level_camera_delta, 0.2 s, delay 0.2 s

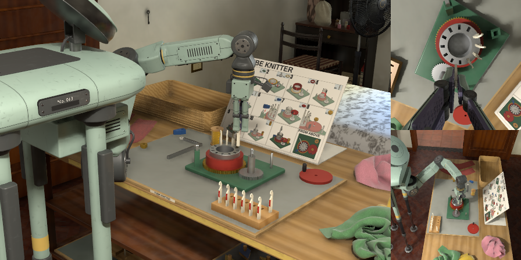R 144 595 1665, 0 100 -1, 26 1 97, 4. Base. Camera 763, 0 34 94, 100 -1 0

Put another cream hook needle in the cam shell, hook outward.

R500510511501496500496 B500500500
